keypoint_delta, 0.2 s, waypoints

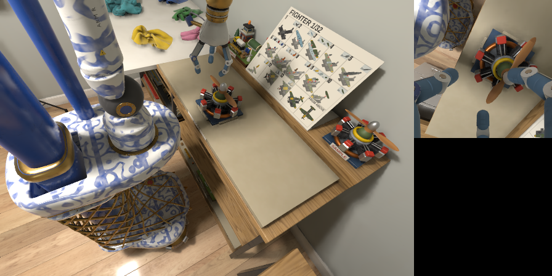R 49 376 578, 0 100 0, 90 0 44, 70, tips 0 -43 147, 37 21 146, -37 21 146. Base. Camera 1451, 8 80 60, 99 -10 0

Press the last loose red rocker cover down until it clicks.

done
